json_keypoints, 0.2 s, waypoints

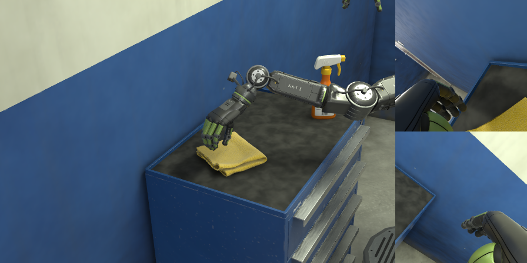R 357 59 336, 0 0 -100, 100 0 0, 96, tips 15 -12 123, 21 106 124, 4 106 125, -13 107 122, -28 104 102. L 554 719 89, 5 17 -98, -48 -86 -17, 39, tips 15 -20 124, 21 -74 125, 4 -74 125, -13 -74 121, -28 -77 109. Camera -158 1861 867, 49 -72 -48, -84 -54 -6
{"right": {"points": [356.8, 59.3, 456.3, 298.5, 59.2, 336.5, 414.5, 59.2, 336.2], "thumb": [14.9, -12.0, 123.1], "index": [21.1, 105.6, 124.2], "middle": [3.9, 106.3, 125.3], "ring": [-12.6, 106.7, 121.6], "little": [-28.2, 104.3, 102.2]}, "left": {"points": [547.8, 698.3, 206.7, 539.7, 693.6, 83.5, 567.9, 744.2, 93.7], "thumb": [14.6, -20.2, 124.3], "index": [21.2, -73.8, 125.4], "middle": [3.9, -74.1, 125.2], "ring": [-12.8, -74.3, 121.4], "little": [-27.9, -76.6, 109.3]}}

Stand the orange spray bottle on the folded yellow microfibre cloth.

{"right": {"points": [356.5, 59.0, 456.4, 298.4, 59.1, 336.4, 414.4, 59.0, 336.3]}, "left": {"points": [519.5, 721.8, 196.9, 495.6, 707.1, 73.4, 552.0, 764.2, 82.1], "thumb": [15.0, -6.2, 124.4], "index": [21.2, -87.4, 125.5], "middle": [3.9, -87.7, 125.3], "ring": [-12.9, -88.1, 121.4], "little": [-28.0, -90.1, 108.1]}}
